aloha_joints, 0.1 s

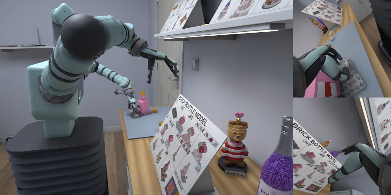R joints 121 87 -81 135 -148 123 -141, 413 -265 383, 16 -27 -95, 93 -27 23, 81, tips 13 -10 103, 18 89 104, 3 89 105. L joints 28 90 -46 120 114 -42 -31, 366 292 52, 1 0 -100, -41 91 0, 16, tips 13 -19 91, 14 -58 91, 5 -37 60. Torso joints 273. Base. Camera 228 -883 504, 19 94 -29, 98 -20 -2
[0.483, 1.564, -0.809, 2.094, 1.985, -0.728, -0.541, 0.20, 0.013, -0.019, 0.091, 0.014, -0.058, 0.091, 0.005, -0.037, 0.060, 2.114, 1.511, -1.414, 2.356, -2.583, 2.149, -2.454, 1.00, 0.013, -0.010, 0.103, 0.018, 0.089, 0.104, 0.003, 0.089, 0.105, 0.273, 0.000, 0.000, 0.000]

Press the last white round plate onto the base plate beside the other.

[0.393, 1.596, -0.764, 2.003, 2.169, -0.748, -0.779, 0.21, 0.014, -0.018, 0.091, 0.015, -0.057, 0.091, 0.005, -0.037, 0.061, 2.115, 1.511, -1.414, 2.356, -2.583, 2.150, -2.455, 1.00, 0.013, -0.010, 0.103, 0.018, 0.089, 0.104, 0.003, 0.089, 0.105, 0.273, 0.000, 0.000, 0.000]
